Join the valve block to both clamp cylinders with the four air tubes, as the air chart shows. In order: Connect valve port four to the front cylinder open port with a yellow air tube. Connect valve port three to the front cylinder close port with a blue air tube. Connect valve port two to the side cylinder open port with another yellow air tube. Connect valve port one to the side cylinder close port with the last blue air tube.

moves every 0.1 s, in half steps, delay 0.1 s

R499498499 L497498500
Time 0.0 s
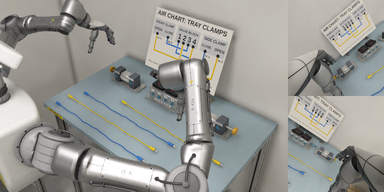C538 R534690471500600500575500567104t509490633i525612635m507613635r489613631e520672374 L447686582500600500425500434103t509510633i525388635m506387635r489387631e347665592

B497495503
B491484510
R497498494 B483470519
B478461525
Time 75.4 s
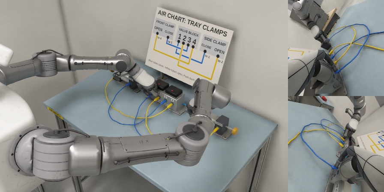C538 R551747520515598515432499573000t518541622i519562623m507549568r489546560e527680419 L501747566522594525422501563000t518459622i520438623m507451568r489453560e388689552

R498494501t503524488 L498496501t503474487
R497494500t503524488 L497496500t503474487
R496494498t503524488 L496496498t503474487
R496494498502500499500t503524488 L496496498t503474487
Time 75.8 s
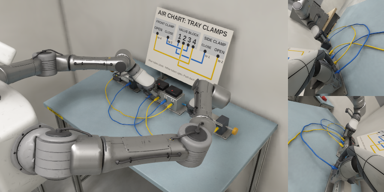C538 R551747519515598515432499573000t518541622i519562623m507549568r489546560e528680417 L501747566522594526422501563000t518459623i519438623m507451568r489453560e386689553

Rt502524487i504479486 Lt503474487
Rt502524487 Lt503474487
Rt502524487 Lt503474486
Rt502518491i503483490 L496496498t502480491i503518490
Rt501506497i501494497 Lt501493497i501507497
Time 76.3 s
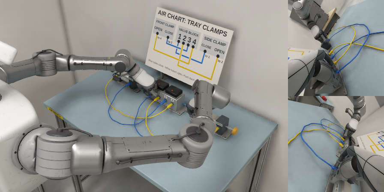C538 R551747519515598516432499573000t518541622i519562623m507549568r489546560e528680416 L501747566522594526422501563000t518459623i520438623m507451568r489453560e386689553

Rt500499500i500501500 Lt500501500i499500500
Li499499500
Rt500499500i500501500 Lt500501500i500499500
Rt500499500i500501500 Lt500501500i500499500
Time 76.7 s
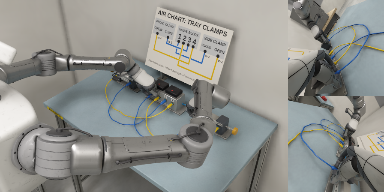C538 R551746519515598516432499573001t518539622i519564623m507549568r489546560e528680416 L500746565522594526422501563001t518461623i519436624m507451568r489453560e385689553

Rt500497500i500503500 Lt500503500i500497500
Rt499493500i499506500m500499504r500499503 Lt499508499i499493499m500501504r500501503
Rm500499506r500499506 Lm500502507r500501506
Rm500500506r500499506 Lt499504500i499497500m500502508r500501506
R497496497i500500501m500500507r500499506 L496496498t500501500m500500507r500501505
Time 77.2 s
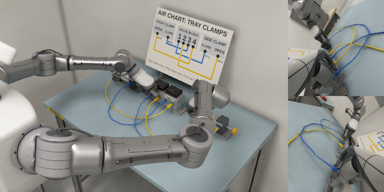C538 R551746519515598516432499573010t517533622i518570623m507548573r489545566e528680416 L500747565522594526422501563010t517468622i518430623m507453574r489454566e385689553

R495486494i500500501m500500506r500499505 L495484497m500500505r500502504
R491472492m500499505r500499504 L491468492r500502504
R487456487 L484452487i500501500m500500502
R483446483 L474444488
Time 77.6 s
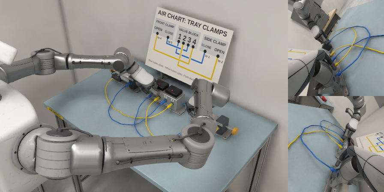C538 R550741518516597516432499573010t517532622i518570624m507547580r489544571e529678413 L499741564522594526422501563010t517468622i518430624m507453579r489457571e383687555

R475444476e514466473 L460442486
R469446469e515466464 L446446488
R464446462 L437450490
R461446459 L434450489500500500500e444472520
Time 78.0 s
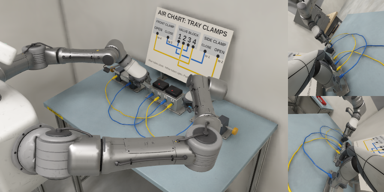C538 R544730512516597516432499573010t517532622i518570624m507547580r489544571e533670403 L489730562523594526422501562010t517468622i518430624m507453580r489457571e372682560

R461448459 L433452488
R463452461 L436456488
R469462469 L447464492
R479472478 L462474495
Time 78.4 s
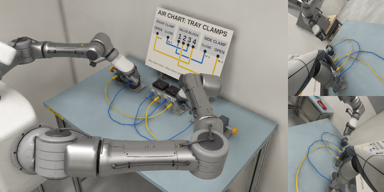C538 R536720504516597516432499573010t517532622i518570624m507547580r489544571e534665393 L476720559523594527422501562010t517468622i518430624m507453580r489457571e359677563

R488486489 L480486498
hold
hold
R499498498
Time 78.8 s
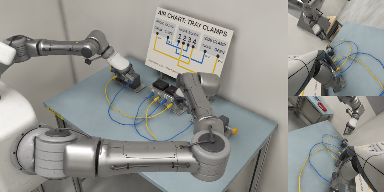C538 R535719503516597516432499573010t517532622i518570624m507547580r489544571e535664392 L474719559523594526422501562010t517468622i518430624m507453580r489457571e357676563

hold
hold
L497498497
hold
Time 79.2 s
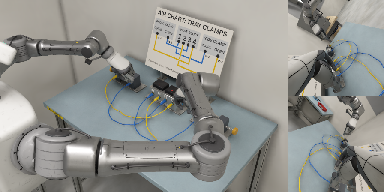C538 R535719503515598516432499573010t517532622i518570624m507547580r489544571e535664392 L474719559523594526422501563010t517468622i518430624m507453580r489457571e357675563

R499498498
hold
hold
hold
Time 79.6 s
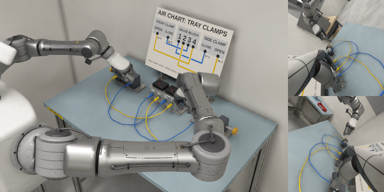C538 R535719503515598516432499573010t517532622i518570624m507547580r489544571e535664392 L474719559522594526422501563010t517468622i518430624m507453580r489457571e357676563

hold
hold
hold
hold
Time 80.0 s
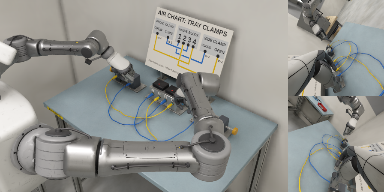C538 R535719503515598516432499573010t517532622i518570624m507547580r489544571e535664392 L474719559522594526422501563010t517468622i518430624m507453580r489457571e357676563

done
